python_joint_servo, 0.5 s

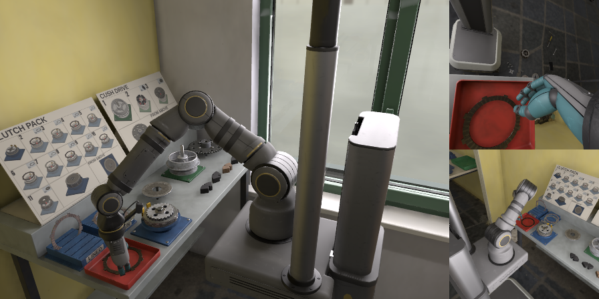R joints 2 49 45 99 -39 49 -76, 414 217 48, 40 -38 -84, -60 58 -55, 9, tips 13 28 104, 20 50 105, 6 50 105. Torso joints 568. Base. Camera -181 780 744, 40 -81 -42, -90 -43 -2
arm.servo_j([0.031, 0.857, 0.784, 1.737, -0.681, 0.856, -1.332])
arm.gripper.move(0.009)
arm.move_thumb(0.013, 0.028, 0.104)
arm.move_index(0.020, 0.050, 0.105)
arm.move_middle(0.006, 0.050, 0.105)
torso.move(0.568)
base.move(0.000, 0.000, 0.000)

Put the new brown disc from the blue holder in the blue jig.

arm.servo_j([0.016, 0.813, 0.786, 1.751, -0.683, 0.877, -1.305])
arm.gripper.move(0.012)
arm.move_index(0.020, 0.051, 0.105)
arm.move_middle(0.006, 0.052, 0.105)
